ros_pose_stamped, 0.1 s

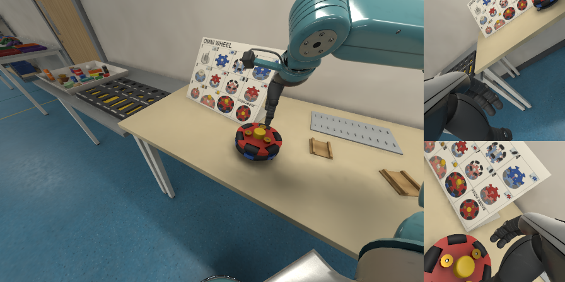R 457 -315 159, -6 5 -100, 72 -69 -8, 71, tips 15 4 125, 24 90 126, 6 90 126. L 362 360 173, 0 0 -100, -82 58 0, 31, tips 15 -24 125, 24 -70 126, 6 -70 125. Base. Head -23 44. Camera 202 -32 383, 66 -27 -70, -38 -92 0
right_pose: {position: {x: 0.4565, y: -0.3152, z: 0.1590}, orientation: {x: -0.920, y: -0.391, z: 0.016, w: 0.035}}
right_gripper: {position: 0.0713}
right_thumb: {thumb_x: 0.0152, thumb_y: 0.0037, thumb_z: 0.1247}
right_index: {index_x: 0.0238, index_y: 0.0897, index_z: 0.1256}
right_middle: {middle_x: 0.0062, middle_y: 0.0902, middle_z: 0.1255}
left_pose: {position: {x: 0.3624, y: 0.3605, z: 0.1728}, orientation: {x: -0.460, y: 0.888, z: 0.000, w: 0.000}}
left_gripper: {position: 0.0313}
left_thumb: {thumb_x: 0.0150, thumb_y: -0.0237, thumb_z: 0.1248}
left_index: {index_x: 0.0243, index_y: -0.0699, index_z: 0.1258}
left_middle: {middle_x: 0.0063, middle_y: -0.0701, middle_z: 0.1250}
base: {forward: 0.0000, left: 0.0000, turn_left: 0.000}
head: {pan: -0.394, tilt: 0.773}

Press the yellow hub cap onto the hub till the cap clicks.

right_pose: {position: {x: 0.4516, y: -0.3229, z: 0.1902}, orientation: {x: -0.877, y: -0.472, z: 0.043, w: 0.077}}
right_gripper: {position: 0.0725}
right_thumb: {thumb_x: 0.0152, thumb_y: 0.0024, thumb_z: 0.1245}
right_index: {index_x: 0.0238, index_y: 0.0901, index_z: 0.1255}
right_middle: {middle_x: 0.0062, middle_y: 0.0911, middle_z: 0.1255}
left_pose: {position: {x: 0.3627, y: 0.3607, z: 0.1726}, orientation: {x: -0.460, y: 0.888, z: 0.000, w: 0.000}}
left_gripper: {position: 0.0312}
left_thumb: {thumb_x: 0.0149, thumb_y: -0.0238, thumb_z: 0.1248}
left_middle: {middle_x: 0.0062, middle_y: -0.0692, middle_z: 0.1249}
head: {pan: -0.391, tilt: 0.773}
